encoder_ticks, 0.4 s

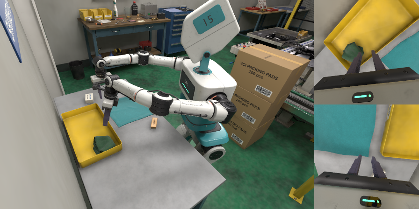R joints 91 27 -84 50 -96 96 -87, 623 -275 907, 2 -4 -100, 94 34 0, 39. L joints 104 2 -104 58 -85 81 44, 605 14 932, 24 7 -97, -19 -98 -11, 39. Torso joints 305. Base. Camera 511 767 1636, -20 -76 -62, -98 21 6
3086,2351,1090,2611,958,3135,1056,39,3226,2065,865,2711,1080,2971,2552,39,305,0,0,2048

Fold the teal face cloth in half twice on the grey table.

3086,2351,1090,2611,958,3135,1056,39,3218,2084,895,2755,1095,2959,2385,39,305,0,0,2048
